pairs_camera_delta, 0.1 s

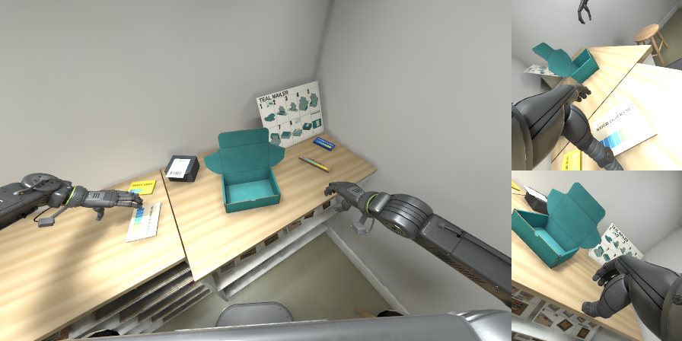R 246 97 544, -9 47 88, -34 -84 41, 39, tips 13 13 104, 18 66 106, 3 65 106, -11 66 102, -23 68 92. L -467 148 591, 6 65 76, -95 28 -17, 81, tips 13 26 93, 17 -106 93, 3 -106 94, -10 -107 91, -25 -102 74. Base. Head -3 48. Camera 1511, 0 -67 -74

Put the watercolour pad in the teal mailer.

R: position x=+0 y=+0 z=+0 grip=+1 thumb thumb_x=+0 thumb_y=+0 thumb_z=+0 middle middle_x=+0 middle_y=+0 middle_z=+0 ring ring_x=+0 ring_y=+0 ring_z=+0 little little_x=+0 little_y=+0 little_z=+0 | L: position x=+15 y=+19 z=+42 rotation rx=-0.6 ry=+0.5 rz=+4.3 thumb thumb_x=+0 thumb_y=-2 thumb_z=+1 index index_x=+0 index_y=+2 index_z=+1 middle middle_x=+0 middle_y=+0 middle_z=+0 ring ring_x=+0 ring_y=+0 ring_z=+0 little little_x=+0 little_y=+0 little_z=+0 | base forward=+0 left=+0 turn_left=+0.0 | head pan=-0.2 tilt=+0.0
